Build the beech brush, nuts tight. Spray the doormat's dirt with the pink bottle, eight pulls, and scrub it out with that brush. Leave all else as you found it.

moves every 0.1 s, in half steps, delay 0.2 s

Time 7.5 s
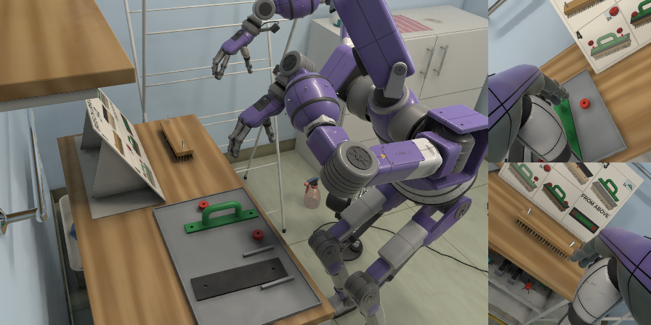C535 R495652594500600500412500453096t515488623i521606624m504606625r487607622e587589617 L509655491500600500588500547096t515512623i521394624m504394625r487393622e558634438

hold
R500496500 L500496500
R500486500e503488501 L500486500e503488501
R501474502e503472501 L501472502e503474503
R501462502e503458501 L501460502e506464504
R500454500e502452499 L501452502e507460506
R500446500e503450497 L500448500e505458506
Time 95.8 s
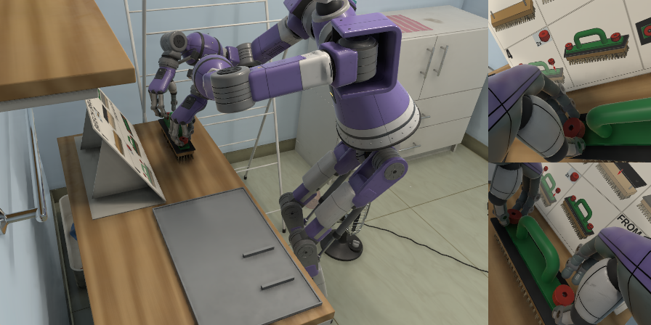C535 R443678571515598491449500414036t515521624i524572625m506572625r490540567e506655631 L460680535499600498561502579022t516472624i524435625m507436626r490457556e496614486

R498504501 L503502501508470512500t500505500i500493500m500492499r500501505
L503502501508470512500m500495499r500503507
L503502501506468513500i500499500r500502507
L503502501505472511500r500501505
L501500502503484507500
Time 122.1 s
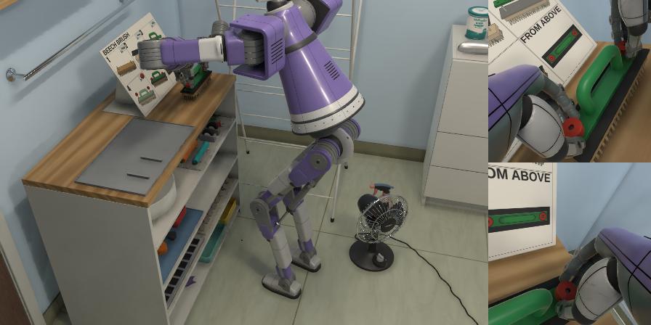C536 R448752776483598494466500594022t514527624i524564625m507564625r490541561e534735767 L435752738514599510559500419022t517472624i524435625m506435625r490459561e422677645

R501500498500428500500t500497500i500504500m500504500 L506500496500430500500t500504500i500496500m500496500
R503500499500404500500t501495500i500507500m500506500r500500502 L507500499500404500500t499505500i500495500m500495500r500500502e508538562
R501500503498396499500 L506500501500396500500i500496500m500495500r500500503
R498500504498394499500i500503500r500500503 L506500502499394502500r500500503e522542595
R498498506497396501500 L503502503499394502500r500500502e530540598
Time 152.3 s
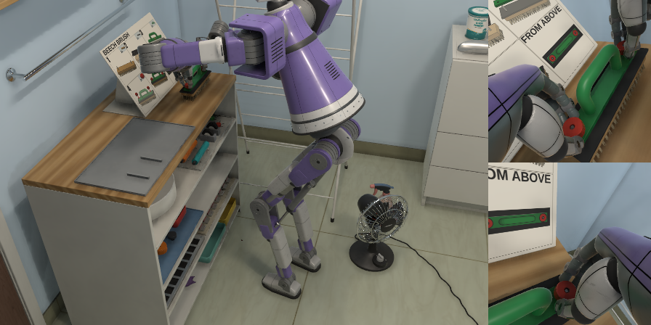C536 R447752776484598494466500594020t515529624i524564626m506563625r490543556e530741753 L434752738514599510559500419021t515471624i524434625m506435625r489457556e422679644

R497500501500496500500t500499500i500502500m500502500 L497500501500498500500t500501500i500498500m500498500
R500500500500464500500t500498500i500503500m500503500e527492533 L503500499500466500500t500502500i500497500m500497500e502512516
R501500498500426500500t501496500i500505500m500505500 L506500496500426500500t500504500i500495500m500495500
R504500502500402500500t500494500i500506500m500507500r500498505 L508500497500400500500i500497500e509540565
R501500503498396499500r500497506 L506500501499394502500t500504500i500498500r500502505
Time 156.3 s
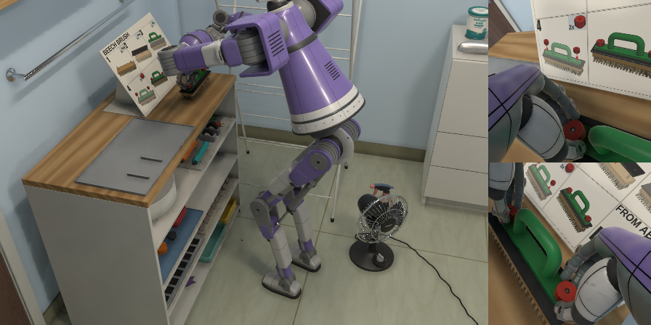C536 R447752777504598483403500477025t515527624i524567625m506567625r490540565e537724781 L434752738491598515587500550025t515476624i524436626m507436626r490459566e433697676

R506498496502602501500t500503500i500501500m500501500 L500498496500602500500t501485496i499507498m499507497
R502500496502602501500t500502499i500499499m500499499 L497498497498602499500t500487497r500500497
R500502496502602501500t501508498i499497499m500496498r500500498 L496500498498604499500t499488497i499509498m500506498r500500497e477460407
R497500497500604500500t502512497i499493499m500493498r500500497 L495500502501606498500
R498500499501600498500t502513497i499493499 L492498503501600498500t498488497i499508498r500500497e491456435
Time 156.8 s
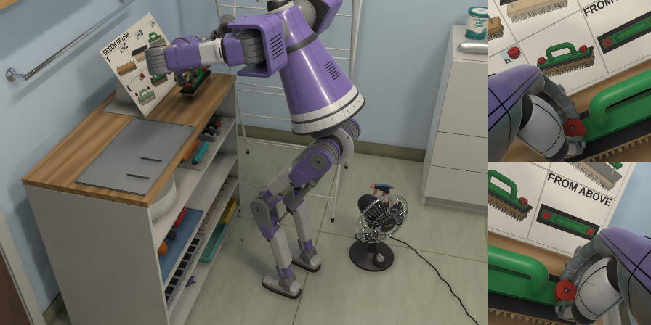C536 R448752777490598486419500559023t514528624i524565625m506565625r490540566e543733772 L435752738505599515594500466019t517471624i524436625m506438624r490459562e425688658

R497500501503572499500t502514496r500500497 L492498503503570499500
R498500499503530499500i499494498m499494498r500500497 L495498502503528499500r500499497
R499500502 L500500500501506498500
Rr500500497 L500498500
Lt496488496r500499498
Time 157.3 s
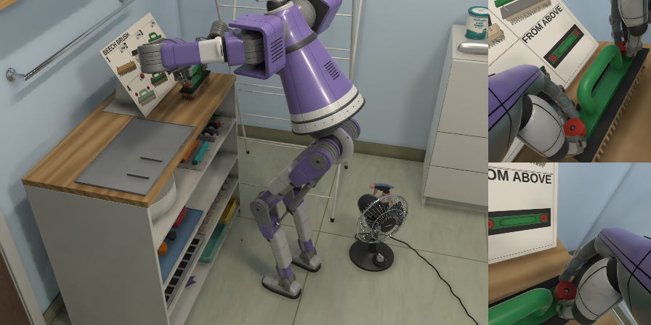C536 R447752777484598494465500594019t514529624i524563625m506563625r490540561e532739759 L434752738513599510559500419018t518471624i524436626m506438625r490459558e422679644

Rt502512497i499495499m500495498
R500500500500502500500t501505499i500498499m500498499r500500501
R498500499t500499500i500501500m500501500
Rt500499500
R498500499500496500500t500499500i500502500m500502500 Lt495488497r499499500
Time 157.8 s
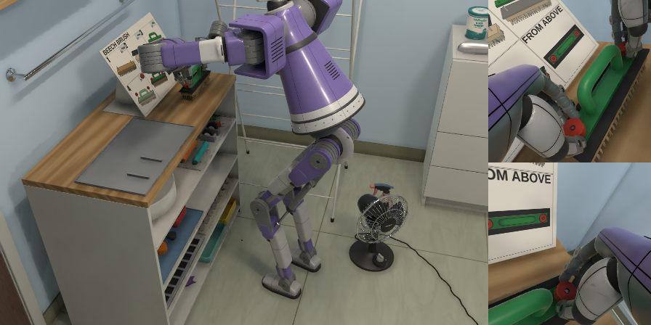C536 R447752777484599494466500594020t514528624i524563625m506563625r490540560e531738759 L434752738514599510559500420018t517471624i524436626m506438625r490458556e422679644

R500500500500464500500t500498500i500503500m500502500
R503500499500426500500t501496500i500505500m500505500r500500501
R504500502500402500500t501494500i500506500m500507500r500500503
R501500503498396499500i500505500r500500504
R498500504498394499500t501498500r500500504
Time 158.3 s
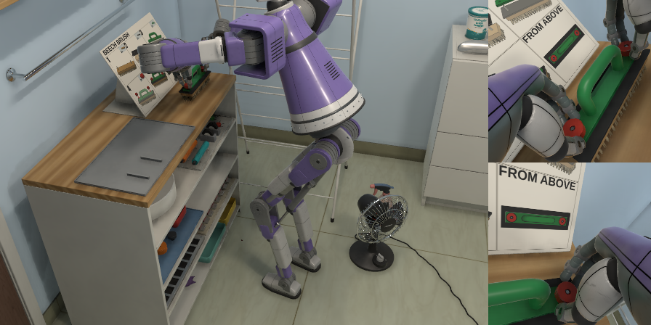C536 R447752776487599490437500577029t514524624i524568625m506567625r490540561e536738763 L434752738514599510560500420019t516471624i524437625m506438625r489457556e422679644

R498498504497396501500 Lm501504499
R496498505497394501500m501501500r500500502
R492498503497398503500t500502500i500499500m501499500
R493498501498430504500t500508500i500494500m500493500 Lt496489497
Rt500502500i500498500m500498500 Li499507498
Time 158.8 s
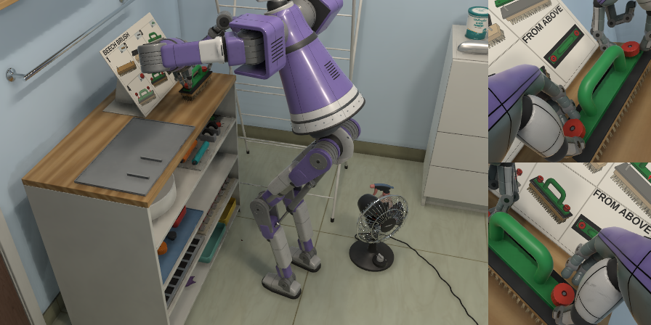C536 R447752777502599483400501494036t515521624i524572625m506572625r490540566e541727779 L434752738514599510560500420019t516471624i524437625m506438625r489457556e422679644

Rt501506499i499499500r500500499
R500500500498504499500t501509498i499499500m500499499r500500497 Lt496490497m500504499
R503500499498536499500t502514497i499496499m500496498 Li499506498
R507500499500574500500r500500497
R508500497502598501500t502513497i500494499m500494499r500500497e538542468
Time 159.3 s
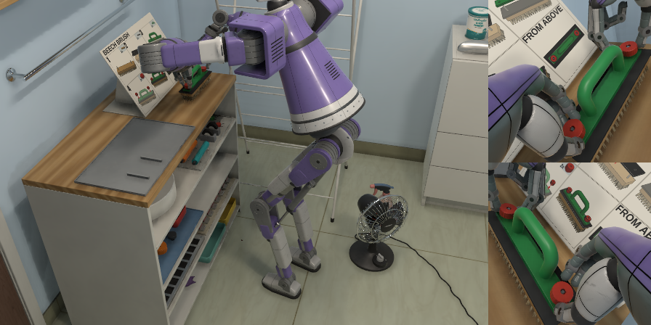C536 R446752777504598483403500476027t515526624i523568625m506568624r490540564e537723781 L434752738514599510560500420019t515472624i524437625m506438625r489457556e422679644

R504498495500604500500i500494499
R501498494500604500500i499492499r500500497 Lt498489497
R498500495502604501500t504511497i499491498m500496499r500501497
R497500497502606501500
R496500498502602501500t504510497i499493498r500500498
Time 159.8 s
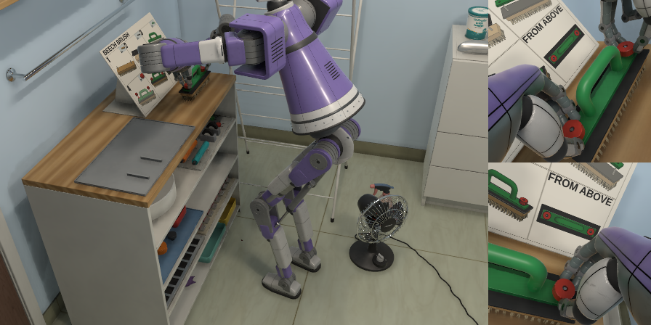C536 R447752777489599487424501565018t512531623i524566625m506563623r490540559e540734770 L434752738514599510560500420019t514472624i524438625m506438625r489457556e422679644

R498498499502572501500t502504499i499497499m500499500r500499500
R498498499502532501500t500499500i500501500m500501500r500499501
Rt500499500i500502500m500502500r500500502
R500500500501498498500t500499500i500502500m500503500
R501500498501466498500t500498500i500503500m500503500
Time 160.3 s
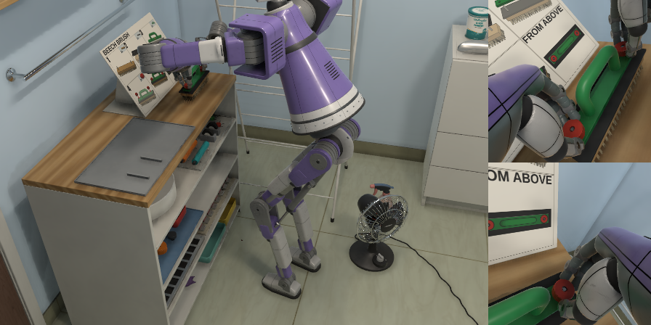C536 R447752777483598494466500594020t512530623i524567625m506563624r490540559e531738760 L434752738514599510560500420019t514472624i524437625m506438626r489457556e422679644

R503500499500426500500t501495500i500504500m500505500 Lt499488497
R504500502498402499500t502494501m500506501r500500503
R501500503498396499500t502495501m500506501r500500505
R498498504499396502500t502496501
R498498506497396501500m500502501r500500503
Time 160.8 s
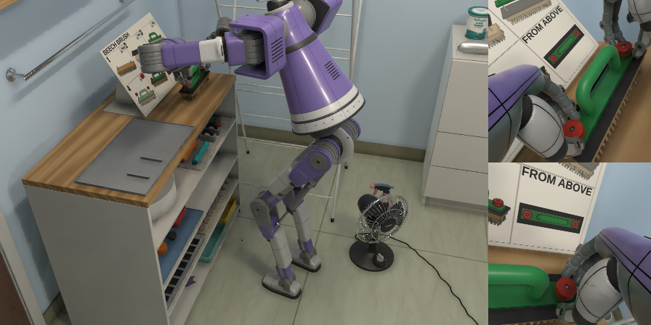C536 R447752776490599487423501564031t513525624i524572625m506570624r490540561e539736767 L434752738514599510559500420019t515472624i524437625m506438626r489457556e422679644

R496498505497396501500r500500502
R492498503497398501500t501502500i500499500m500499500
R493496501498432504500t500505500i500495500m500493500
Rm500490500 Lt499490497
Rt500504500i500495500m500495500
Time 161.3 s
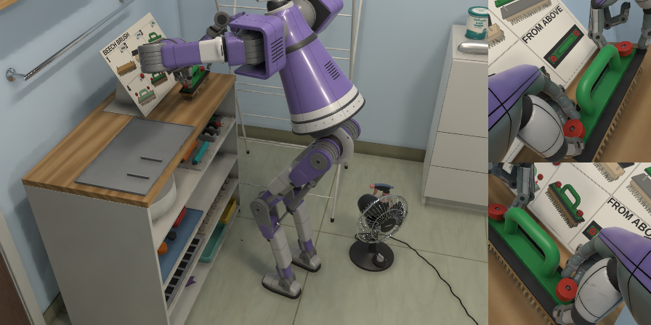C536 R446752777504599484402501478034t515523624i524571625m506572625r490540566e539724781 L434752738514599510559500420019t515472624i524437625m506437626r489457556e422679644

R502500501498506499500t500504500i500495500m500496500
R504502502499536497500t500504500i500495500m500502500
R508502501501574498500t500499500i500499500m500499500 Lt500488497i498507498m500505498
R510502498502596501500t501505499i499498499m500497499r500500499
R506500496502600501500t502510497i498494498m500494498r500500497 Lt500487497
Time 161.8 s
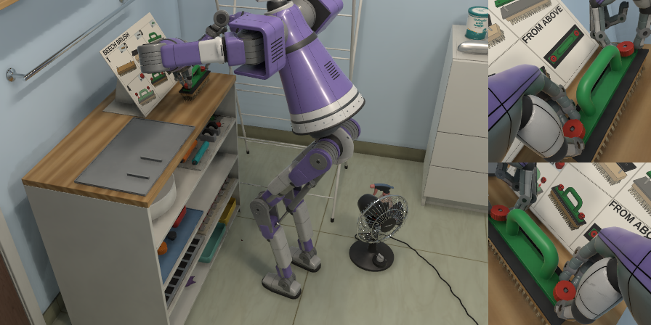C536 R446752777503598483400501490022t514528624i525565626m506565625r490540566e538723782 L434752738514599510559500420019t515472624i524437625m506437626r489457556e422679644

R500500496500602500500t502515495i498492497m500493497e487548444
R498500495500604500500t503514496i499492498r500500497
R498500495502602501500t503514496i499491498m499494498r500500497
R498498499502600501500 Lt500488497
R498498499500568500500r500500497 Lt500489497i499506498
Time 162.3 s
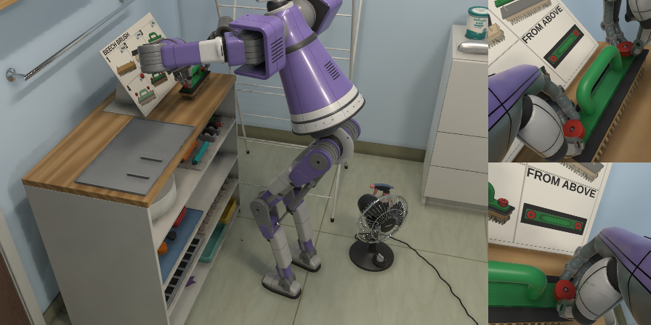C536 R447752777488598488432501573019t514530624i524565625m507562624r490541562e540734770 L434752738514599510559500420019t515472624i523437625m506437626r489457556e422679644

R498498499501532498500r500501497
Rt504513497i498493498m500497499 Lt499490497
Rt503510498i499494498m500498500r500501497
Rt503508498i499495498 Lt499491497i499505498m500504498
R499500497500496500500t501504499i500498499m500499499r500500499 L499500497500498500500t500496499i500502499m500502499
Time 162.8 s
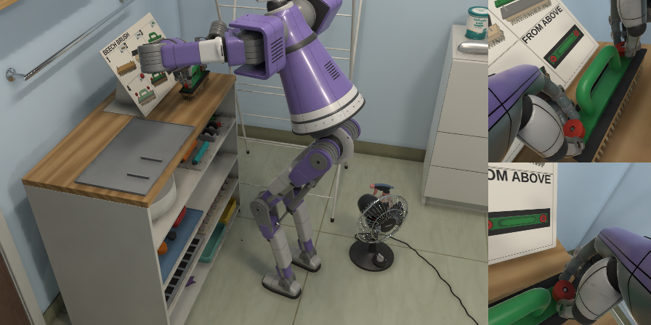C536 R447752777484599494466500594018t514529624i524564625m506561624r490541558e531738761 L434752738514599510559500420019t515472624i523437625m506437626r489457556e422679644

R498500495500494500500t500500499i500500501m500500499r500500502 L498500495500496500500t500500501i500499500m500499500
R498498495500494500500t500499499i500501500m500501499 L498500495500496500500t500501500i500499500m500499500
R497498497500494500500t500498500i500501500m500502500 L499500497500494500500t500502500i500498500m500498500
R498500499500464500500t500498500i500502499m500502500 L503500499500464500500t500502499i500498500m500498500e502512516
R503502499500426500500t500496501i500505500m500505501r500499500 L508500497500426500500t500504500i500495500m500495500
